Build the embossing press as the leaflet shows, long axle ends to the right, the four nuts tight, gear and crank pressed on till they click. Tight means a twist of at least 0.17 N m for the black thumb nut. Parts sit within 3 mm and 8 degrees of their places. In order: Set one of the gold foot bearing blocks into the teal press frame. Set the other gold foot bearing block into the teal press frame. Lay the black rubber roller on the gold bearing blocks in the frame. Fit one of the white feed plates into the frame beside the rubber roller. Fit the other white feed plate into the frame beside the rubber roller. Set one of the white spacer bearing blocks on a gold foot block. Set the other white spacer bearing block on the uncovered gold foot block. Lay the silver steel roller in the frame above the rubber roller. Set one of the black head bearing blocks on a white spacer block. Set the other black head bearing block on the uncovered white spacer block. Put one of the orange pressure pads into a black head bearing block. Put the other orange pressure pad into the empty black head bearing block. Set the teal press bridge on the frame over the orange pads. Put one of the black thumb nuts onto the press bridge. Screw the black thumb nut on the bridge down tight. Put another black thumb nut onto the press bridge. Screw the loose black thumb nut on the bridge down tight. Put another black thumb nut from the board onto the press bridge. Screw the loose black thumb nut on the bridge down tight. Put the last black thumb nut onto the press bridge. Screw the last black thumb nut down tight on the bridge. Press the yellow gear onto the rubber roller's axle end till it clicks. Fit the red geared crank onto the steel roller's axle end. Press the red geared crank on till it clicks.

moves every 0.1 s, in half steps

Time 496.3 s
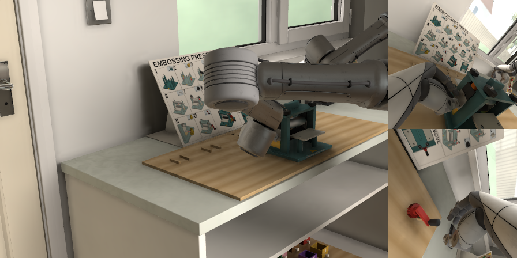C517 R600606707545579541431501573032t515527634i526575636m507575636r489543572e680532666 L550615596567536565569500428005t517460634i525439636m507439635r489457571e515548478

R490540503
R497538502
R500532500
R502528499
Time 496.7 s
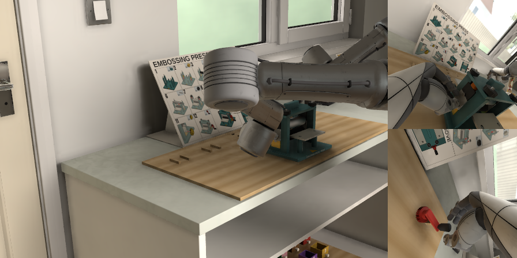C517 R598615707544579542431500572032t515527634i526575636m507575636r489543572e677538666 L549615596567536565569500428005t517460634i525439636m507439635r489457571e515548478

R504518500
Li502494501
hold
Ri500498500m500498500
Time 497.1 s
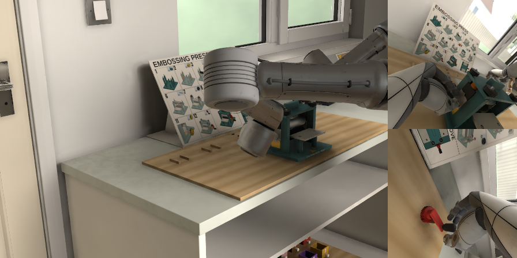C517 R599617707544579542431500572032t515527634i526575636m507575636r489543572e677539667 L550615596567536565569500428005t517460634i526439635m507439635r489457571e515548478

Rt501504501i500494500m500495500
Rt501507501i500491500m500491500
Rt502510500i500489499m500490499
Ri500493500m500494500
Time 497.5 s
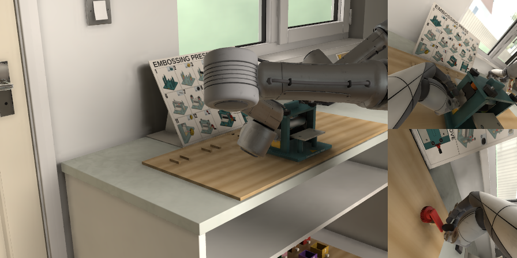C517 R598617707544579542431500572015t516534635i526565636m507566635r489543572e677539667 L550615596567536565569500428005t517460634i526439635m507439635r489457571e515548478

Rt501505500i500495500m500494500
Rt501509497i499496498m500496498r500500499 Li501495502
Rt502521493i498490496m499491495r500500497
Rt503527489i497488495m499489494
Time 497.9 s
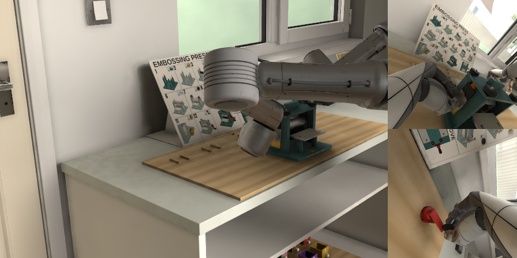C517 R598617707544579542431500572012t516536634i526563635m507564635r489543570e677539667 L550615596567536565569500428005t517460634i525439635m507439635r489457571e515548478

Rt502525490r500500497
Rt503526490i498486495m499487494r500500497
Rt502526490r500500497 Li502495502
Rt502526490r500500497
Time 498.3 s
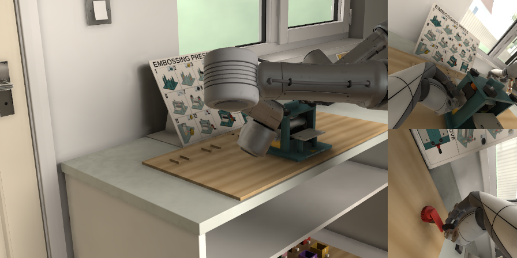C517 R598617707544579542431500572011t516536634i526563635m506564635r489544566e677539667 L550615596567536565569500428005t517460634i525439636m507439635r489457571e515548478

R502498499t502523491i497488495m500488494r500500497
R503486494498500504500t501516494i498492497m500492496r500501497
R505472485493500508500t501516495m500492497r500501497
R508474474486500515500t501516495r500501497
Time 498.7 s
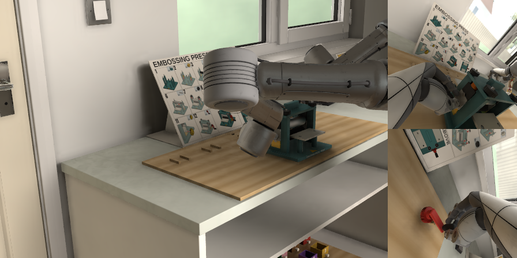C517 R598614704540583539430499572011t516536634i526563635m506564635r489544563e679537667 L549615596567536565569500428005t517460634i526439636m507439635r489457571e515548478

R510488462476498523500t501517495r500501498e543488503
R511496456474500527500t501518494i498491497m500491496 Li502494501
R510498454475500529500t501521493i497490497r500502499
R509498453473500530500t501522492i497489496m500489495
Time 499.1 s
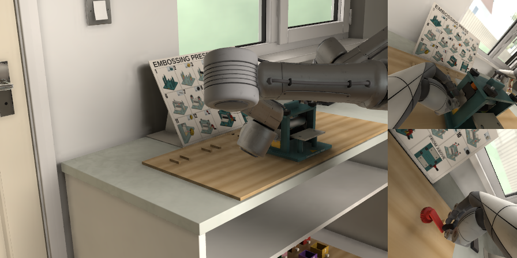C517 R599613694522595524430498571011t516536634i526563636m506564635r489546561e690536667 L550615596567536565569500428005t517460634i526439635m507439635r489457571e515548478

R508500451472500528500t501523492
R508502451472500528500t501522492 Li501494502
R510502454472500528500t501522492
R511502456473500530500t501521492
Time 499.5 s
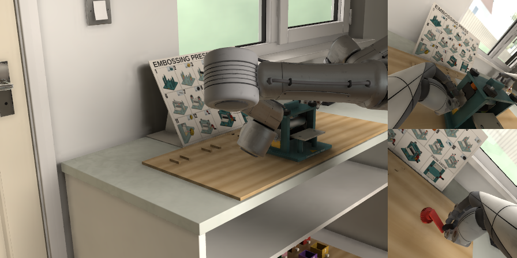C517 R600614683502600504430498572011t516536634i525563635m507564635r489547560e702538667 L550615596567536565569500428005t517460634i525439635m507439635r489457571e515548478

R510504454473500530500t501521492e546514496
R510506454472500528500t501521492e544516495 Li502495502
R508504454472500528500t501521493e544520495
R509504453473500530500t501521493e543524494
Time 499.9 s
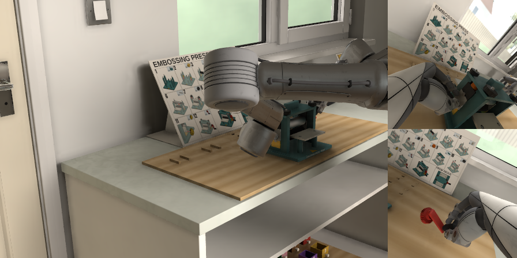C517 R600615672481597485431498572011t516536634i525563635m507564635r489547560e713541666 L549615596567536565569500428005t517460634i526439636m507439635r489457571e515548478

R511504452473500530500t501521492
R511506452473500530500t500521492 Li502494501
R509508453473498530500t500521492m500490495
R509508453473498530500t500521493
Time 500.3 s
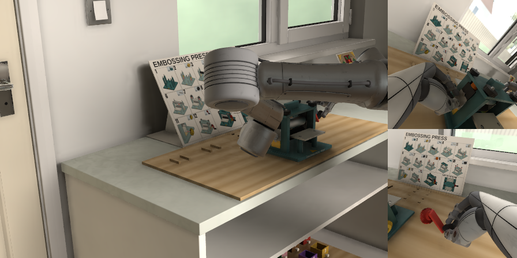C517 R601615660461586467431497572011t516536634i525562635m507564635r489547560e723548664 L550615596567536565569500428005t517460634i526439635m507439635r489457571e515548478

R511508452473500530500t500521493
R511508452473500530500t500521492
R508508451473500530500t500521492 Li501495502
R502512452476500526500t500521492i498490496
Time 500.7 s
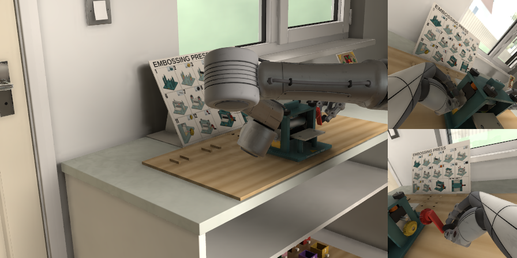C517 R601616649445569453432496573011t516536634i525562635m507564635r489547560e732562662 L550615596567536565569500428005t517460634i526439635m507439635r489457571e515548478

R494516457480500521500t500521492
R486518464486498513500t500522492m499489495
R482518473494500506500t500520493m499490495
R488510484498500504500t499517494i499492497m499491496
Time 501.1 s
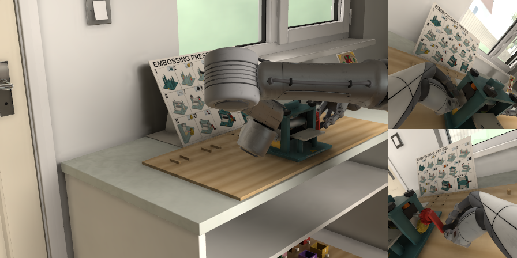C517 R598620642440560447432497573011t516536634i526562635m507564635r489547560e732576660 L550615596567536565569500428005t517460634i525439635m507439635r489457571e515548478

R499504494t499517494
Rt499517494
Rt499518494i498492497
Rt500518494
R498500497498500504500t500518494 Li502494501
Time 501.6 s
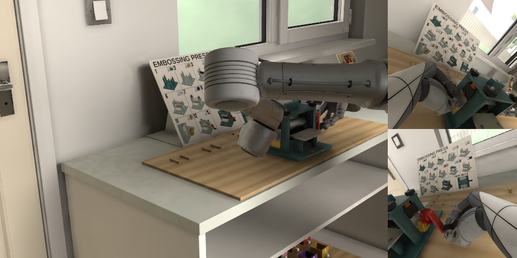C517 R598620642440560447432496573011t516536634i526562635m507564635r489547560e732578660 L550615596567536565569500428005t517460634i525439635m507439635r489457571e515548478

R493500492493502508500t500518494
R492500491490502511500t500518494
R492500491490500511500t499518494 Li502495502
R492502491492500510500t499518494
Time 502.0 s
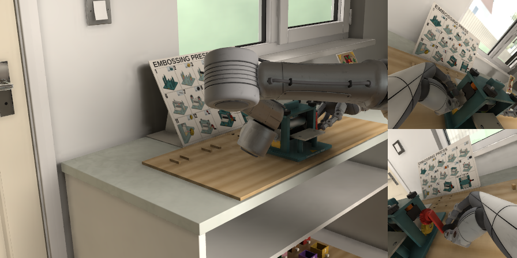C517 R595620640436552444433496574011t516536634i526562635m507564635r489547560e732585658 L550615596567536565569500428005t517460634i526438635m507439635r489457571e515548478

R494504490492502510500t499518494
R498502492t499518494
R501498497498500504500t499518494
R502498499498500501500t499518494
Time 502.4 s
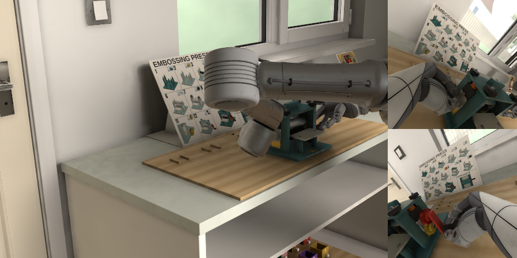C517 R594620638433547442433497574011t516536634i526562635m507564635r489547560e732591656 L550615596567536565569500428005t517460634i526439635m507439635r489457571e515548478

Rt499518494
Rt499518494 Li501495502
R502498499499500503500t499518494
Rt499518494
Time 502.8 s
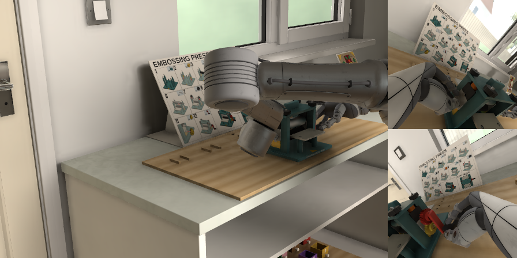C517 R594620638433547442433497574011t516536634i526562635m507564635r489547560e732592656 L550615596567536565569500428005t517460634i526439636m507439635r489457571e515548478

R499498498499500503500t499518494
R498498497t499518494
Rt499518494
R501496497t500521493i498491497m499490495
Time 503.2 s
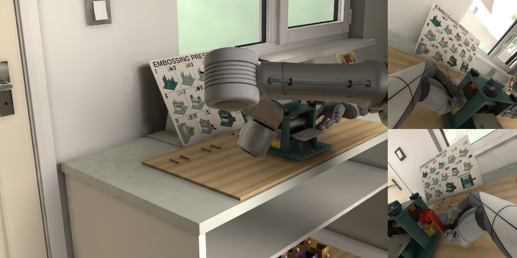C517 R593620638433546442433496575011t516536634i526562635m507564635r489547560e732593656 L549615596567536565569500428005t517460634i525439636m507439635r489457571e515548478

Rt500523491i497490496m499488494
Rt500525491i497489496 Li502494501
Rt500525491
Rt500525491
R498498497502500499500t500525491
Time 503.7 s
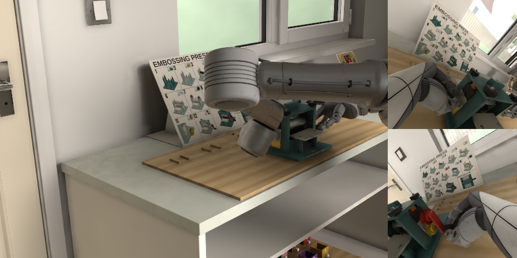C517 R593620638433546442433496574010t516536634i525562635m507564635r489547560e732593656 L550615596567536565569500428005t517460634i526439635m507439635r489457571e515548478

R497498495t500524491
R497496495t500524491
R497496495t499523491
Rt499523492i498490496
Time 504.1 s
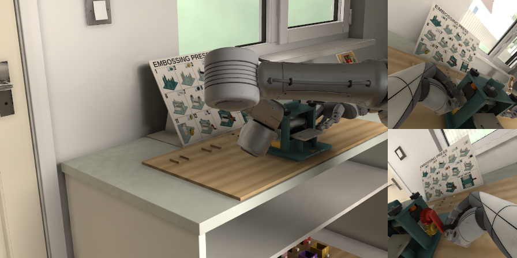C517 R593620637433547443433496575011t516536634i525562635m507564635r489547560e731593656 L550615596567536565569500428005t517460634i526439635m507439635r489457571e515548478

Rt499523492m500489495 Li502494502
Rt499523492
Rt499523492
R501496497t499523492i499491497m499489495
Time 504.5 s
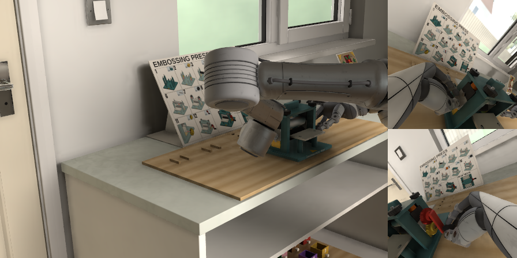C517 R592620637433547443433496575011t516536634i525561635m507564635r489547560e731593656 L550615596567536565569500428005t517460634i526439635m507439635r489457571e515548478

R504496500500498500500t499523492
R504496500501498497500t499523492
R503494501504500495500t499522492
R503494501505498493500t498521493 Li501494503
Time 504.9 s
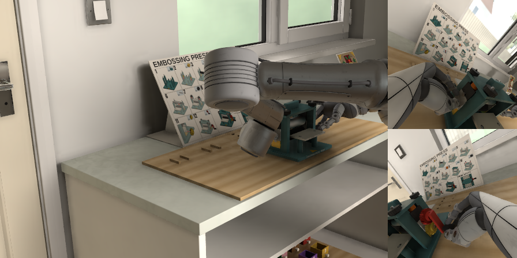C517 R593620638434549443433496574011t516536634i526562635m507564635r489547560e731591657 L550615596567536565569500428005t517460634i526439635m507439635r489457571e515548478

R503496498503498494500t498519493i498492497m499490495e487462517
R504498500502500496500t498517494i498493497m499491496
Rt497514496i498494498m500493497
Rt497514496m500492497 Li502494501
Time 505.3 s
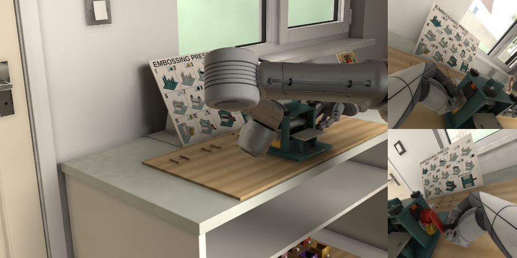C517 R593620638436552443432497574011t516536634i526562635m506564635r489547560e729585659 L550615596567536565569500428005t517460634i525439636m507439635r489457571e515548478

Rt497515495m500492496
R503500501t497515495
R502500499500498500500t497515495
R499502498498498501500t497515495
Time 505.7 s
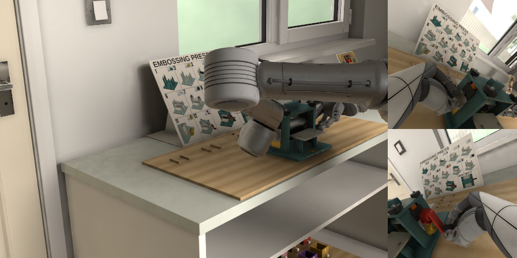C517 R593620638437552443432497573011t516536634i526562635m507564635r489547560e729585659 L550615596567536565569500428005t517460634i526439636m507439635r489457571e515548478

R496502498498500504500t497515495 Li502494501
R497502495498500504500t497515495
R497502495498500504500t497515495
R495502496498500504500t497515495
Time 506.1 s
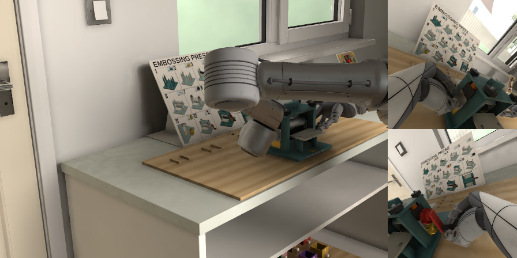C517 R592621637436549442432497573011t516536634i526562635m507564635r489547560e729589658 L550615596567536565569500428005t517460634i526439635m507439635r489457571e515548478

Rt497516495
Rt497516495
Rt497516495
Rt497516495
Rt497513496i499494498m500493497
Rt499506499i500498500m500497499
